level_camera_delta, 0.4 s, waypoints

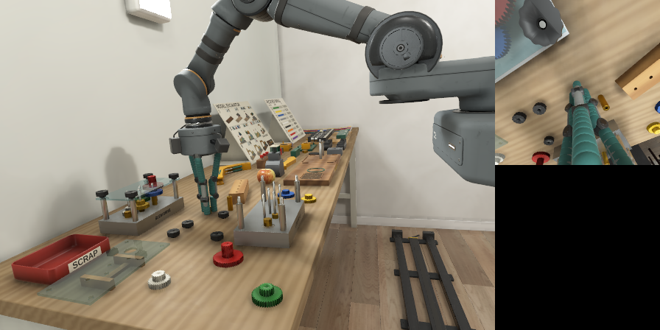R -117 246 767, 0 100 0, 14 0 99, 11. Base. Camera 1062, -2 19 98, 100 8 0

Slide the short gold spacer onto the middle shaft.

R506472495500502500489
